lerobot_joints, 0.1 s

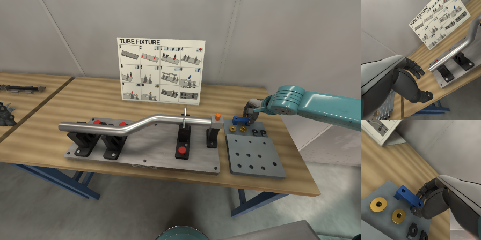R joints 77 74 -84 114 43 -62 70, 504 -379 889, 0 0 -100, 96 -28 0, 25, tips 15 27 125, 24 67 126, 6 66 126. L joints 118 93 -85 131 88 -77 30, 399 361 1097, 0 0 -100, -98 17 0, 50, tips 15 -14 125, 24 -80 126, 7 -79 125. Torso joints 284. Base. Camera 155 -13 1337, 66 -11 -75, -17 -99 0
{"right_j1.pos": 76.8, "right_j2.pos": 73.8, "right_j3.pos": -84.3, "right_j4.pos": 114.2, "right_j5.pos": 43.1, "right_j6.pos": -61.7, "right_j7.pos": 69.5, "right_grip.pos": 26, "right_thumb_x.pos": 14.9, "right_thumb_y.pos": 27.3, "right_thumb_z.pos": 124.6, "right_index_x.pos": 23.9, "right_index_y.pos": 67.3, "right_index_z.pos": 125.5, "right_middle_x.pos": 6.0, "right_middle_y.pos": 66.3, "right_middle_z.pos": 125.9, "left_j1.pos": 118.5, "left_j2.pos": 92.7, "left_j3.pos": -84.5, "left_j4.pos": 130.8, "left_j5.pos": 88.0, "left_j6.pos": -77.5, "left_j7.pos": 29.7, "left_grip.pos": 52, "left_thumb_x.pos": 15.2, "left_thumb_y.pos": -14.1, "left_thumb_z.pos": 124.6, "left_index_x.pos": 23.6, "left_index_y.pos": -79.6, "left_index_z.pos": 125.9, "left_middle_x.pos": 6.6, "left_middle_y.pos": -79.0, "left_middle_z.pos": 125.4, "t1.pos": 284.0, "forward.pos": 0.0, "left.pos": 0.0, "turn_left.pos": 0.0}

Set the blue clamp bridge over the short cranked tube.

{"right_j1.pos": 76.8, "right_j2.pos": 73.8, "right_j3.pos": -84.2, "right_j4.pos": 114.2, "right_j5.pos": 43.2, "right_j6.pos": -61.7, "right_j7.pos": 69.5, "right_grip.pos": 9, "right_thumb_x.pos": 14.8, "right_thumb_y.pos": 26.2, "right_thumb_z.pos": 124.6, "right_index_x.pos": 23.9, "right_index_y.pos": 62.3, "right_index_z.pos": 125.5, "right_middle_x.pos": 6.0, "right_middle_y.pos": 65.3, "right_middle_z.pos": 125.9, "left_j1.pos": 118.5, "left_j2.pos": 92.8, "left_j3.pos": -84.5, "left_j4.pos": 130.8, "left_j5.pos": 88.0, "left_j6.pos": -77.5, "left_j7.pos": 29.7, "left_grip.pos": 53, "left_thumb_x.pos": 15.3, "left_thumb_y.pos": -14.3, "left_thumb_z.pos": 124.6, "left_index_x.pos": 23.6, "left_index_y.pos": -79.8, "left_index_z.pos": 125.9, "left_middle_x.pos": 6.5, "left_middle_y.pos": -79.1, "left_middle_z.pos": 125.4, "t1.pos": 284.0, "forward.pos": 0.0, "left.pos": 0.1, "turn_left.pos": 0.0}
